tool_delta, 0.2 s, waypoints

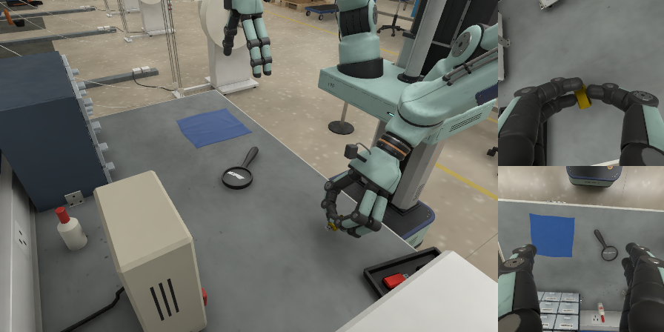R -13 268 814, 0 100 0, 52 0 -85, 152, tips 0 -92 177, 15 90 178, -15 90 178. L 181 483 428, -53 78 -33, -26 21 94, 10, tips 0 20 159, 15 -6 159, -15 -18 161. Camera 532, 0 61 79, 100 -1 0

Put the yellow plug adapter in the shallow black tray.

R500500500 L474444483495501505490t500497499i500500500m500507497
